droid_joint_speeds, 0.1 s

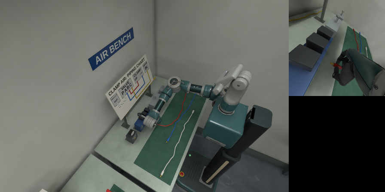R joints 87 -2 -111 85 -98 106 2, 471 55 29, 13 0 -99, -3 -100 0, 1, tips 17 35 106, 19 56 108, 6 45 63, -10 43 55, -22 42 51. Torso joints 682. Base. Camera 124 609 1081, 41 -54 -74, -84 -54 -7

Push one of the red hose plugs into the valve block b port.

[-0.08, 0.00, 0.11, -0.20, -0.15, 0.06, -0.19, 1.00, 0.000, 0.000, 0.000, 0.000, 0.000, 0.000, 0.000, 0.000, 0.000, 0.000, 0.000, 0.000, 0.000, 0.000, 0.000, 0.005, 0.000, 0.000, 0.00]
